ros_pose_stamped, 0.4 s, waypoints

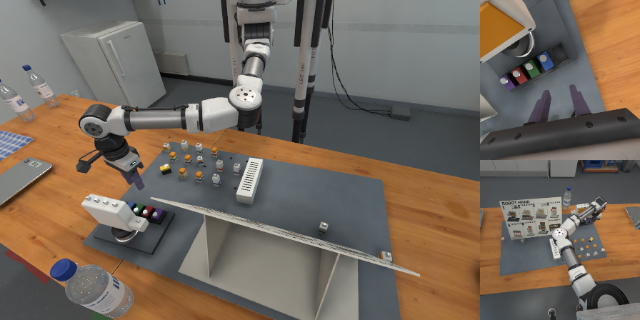R 807 -194 93, 3 1 -100, -12 -99 -1, 37. Base. Camera 1057 318 591, -63 -34 -70, -41 91 -8
pose: {position: {x: 0.8066, y: -0.1943, z: 0.0929}, orientation: {x: -0.998, y: 0.060, z: -0.015, w: 0.005}}
gripper: {position: 0.0371}
base: {forward: 0.0000, left: 0.0000, turn_left: 0.000}

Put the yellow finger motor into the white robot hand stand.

pose: {position: {x: 0.7094, y: -0.2071, z: 0.1002}, orientation: {x: -0.936, y: 0.313, z: 0.153, w: 0.050}}
gripper: {position: 0.0369}
